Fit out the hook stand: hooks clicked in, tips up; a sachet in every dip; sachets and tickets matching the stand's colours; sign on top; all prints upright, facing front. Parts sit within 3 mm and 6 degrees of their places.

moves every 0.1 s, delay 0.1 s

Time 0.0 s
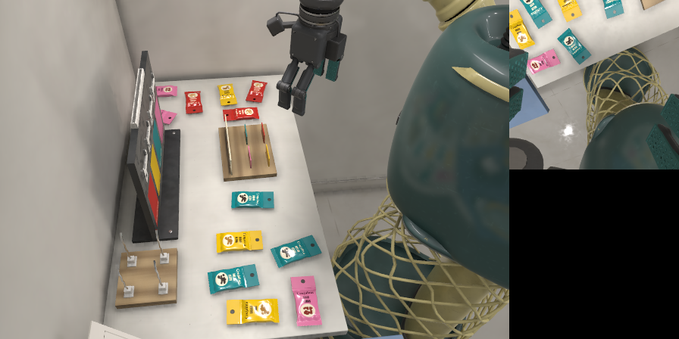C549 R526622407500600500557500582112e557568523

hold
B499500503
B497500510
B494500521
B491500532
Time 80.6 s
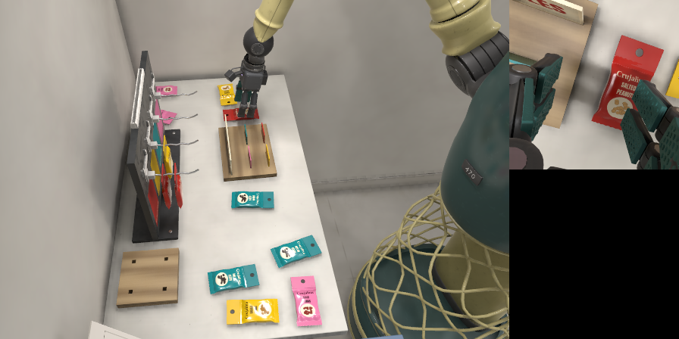C549 R494718515489599498485500599067e556554511

R506509526502502488500
R504504514
R501501504501500498500
R500499500
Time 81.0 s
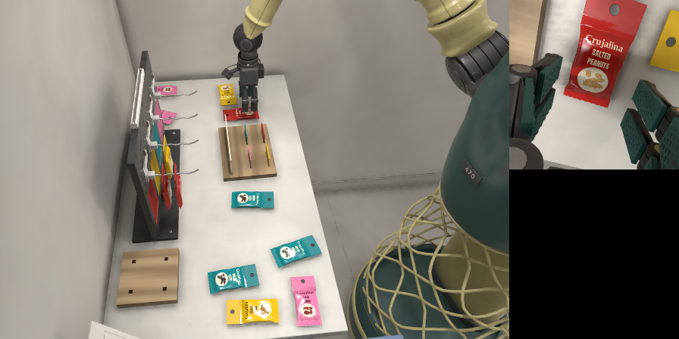C549 R496721522500600500487500599067e553558513

hold
R499502499
R493512498
R488522496
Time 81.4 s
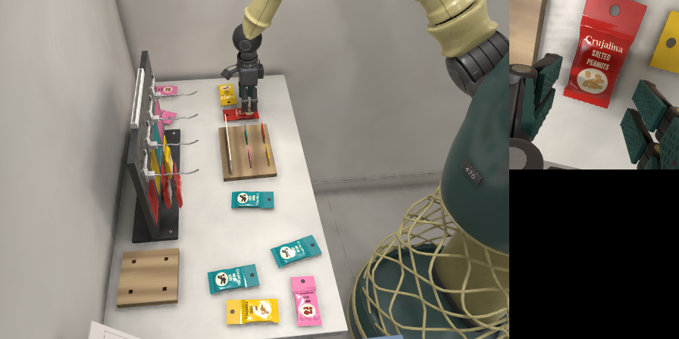C549 R494723522500600500487500599067e551560512

R491527497
R497524499500500500478
R501512499
hold
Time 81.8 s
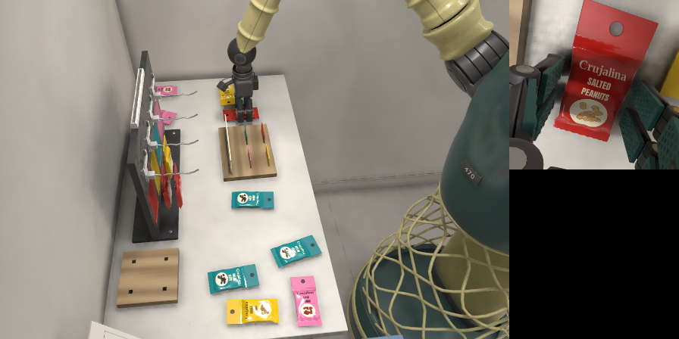C549 R492732521501600500487500599051e545567512

hold
hold
R500500500500500501496
R500500500
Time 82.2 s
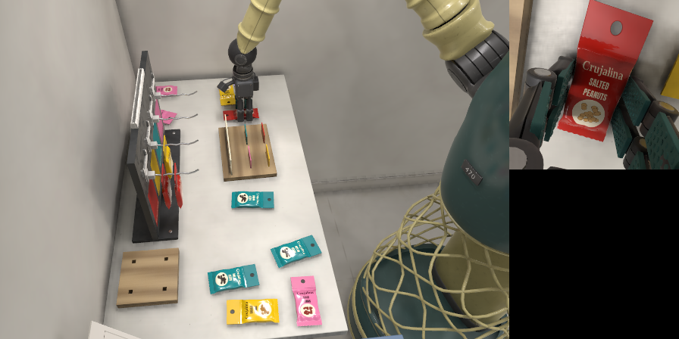C549 R492732521500600500487500599046e545567512

hold
R500497500
R500484498500500501500
R499469494500501504500
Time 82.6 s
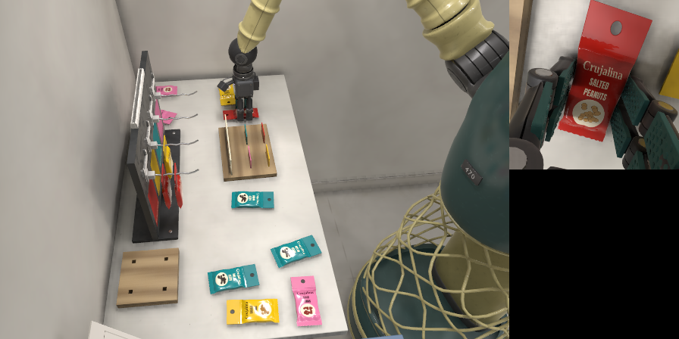C549 R492730521499600500487500599046e546565512

R498459481500504514500
R497457468500506524500
R496458461500508529500
R495461460499508531500
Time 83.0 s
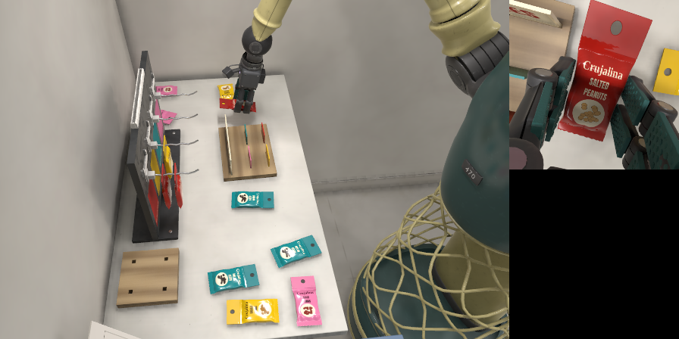C549 R490710507463593502497497600046e559548503

R494465457499507531500
R493468452499506531500
R492474445499504531500
R491482440499502530500
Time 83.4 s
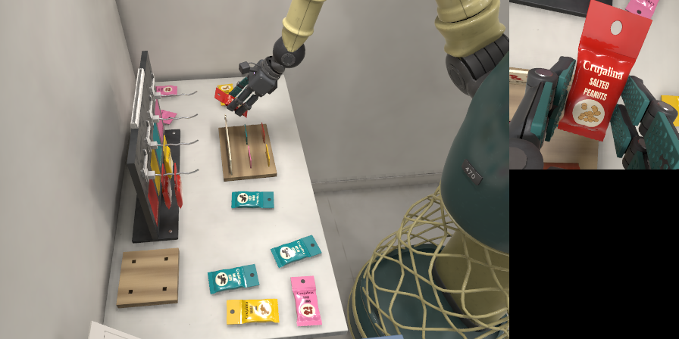C549 R487698488430571505506499600046e561541486

R490491438498500527500
R490497436499498525500
R490503435499496523500
R490507434499495521500
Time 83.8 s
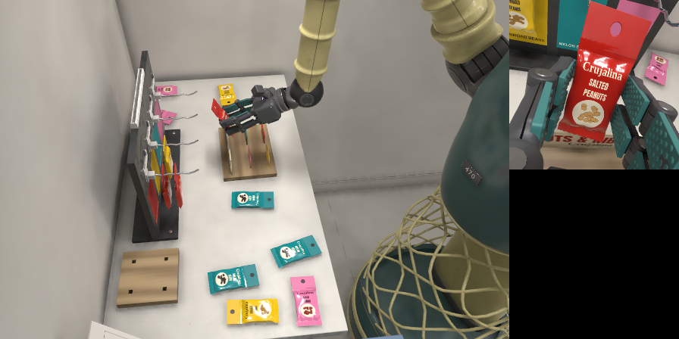C549 R483696458407537502503502600046e546552466

R489510435500494519500
R490511436500494518500
R491511437500494518500
R491511442500494517500
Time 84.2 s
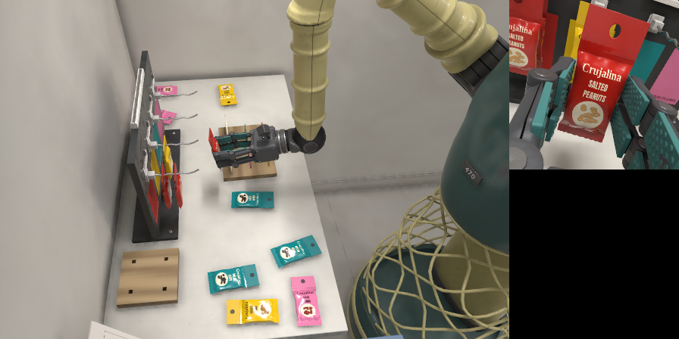C549 R479699434401514495495501600046e532571445

R493510454500495513500
R496507468500496509500e489527478
R498503484500498505500
hold
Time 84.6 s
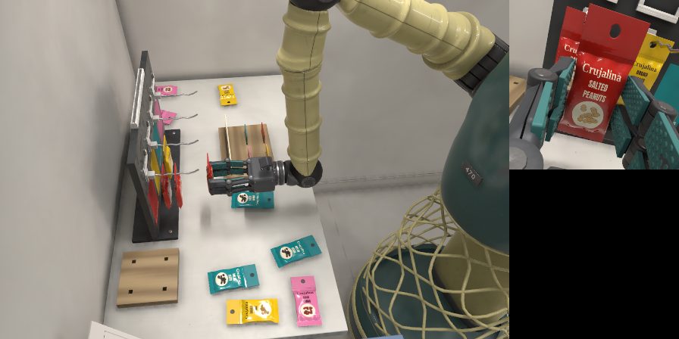C549 R477702419400500490490500600046e527582435

hold
hold
R500495490
R499490482500499501500
